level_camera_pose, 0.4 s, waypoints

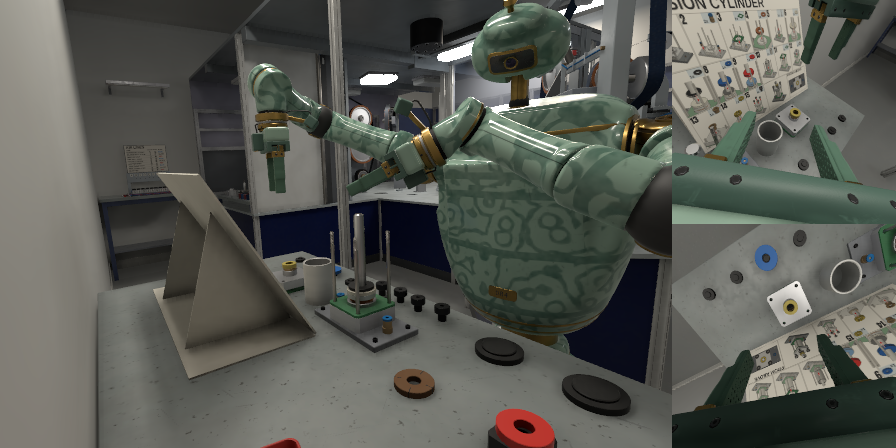R -132 52 778, 0 100 -2, 33 -2 -95, 74. L 42 51 653, -85 44 30, 33 0 94, 64. Base. Camera 1125, -1 18 98, 100 5 0
R467513445500600498533498405074 L511513413415544530533500594064 B500500500

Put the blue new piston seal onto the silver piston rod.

R467513445500600498533499405074 L507540439418543537541500591064
